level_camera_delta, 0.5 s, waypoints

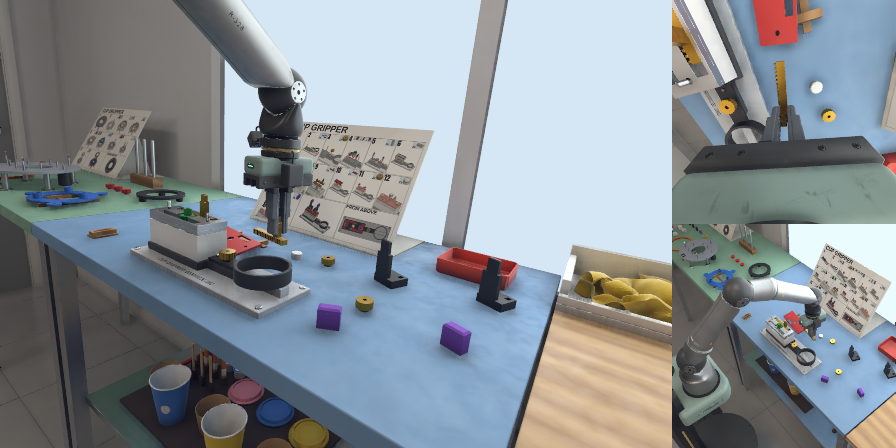R -89 169 612, 0 100 0, 71 0 71, 9. Base. Camera 246, 2 25 97, 100 -8 0

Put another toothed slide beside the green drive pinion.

R455458501500582501491
